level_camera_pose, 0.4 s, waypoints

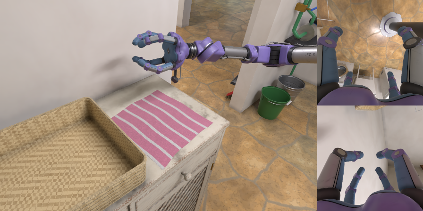R -48 373 729, -92 -12 -37, 28 -87 -40, 60, tips 0 -41 178, 39 0 178, 0 39 178, -39 0 179. L 536 323 -2, 0 100 0, -22 0 98, 195, tips 0 110 179, 110 0 179, 0 -110 179, -110 0 179. Camera 1632, 3 64 77, 100 -4 0
R488593432408488463528413460060t500500500i500500500m500500500r500500500 L634581249500600500478500598195t500500500i500500500m500500500r500500500

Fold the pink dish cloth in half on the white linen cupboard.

R476598431408531476491424435061
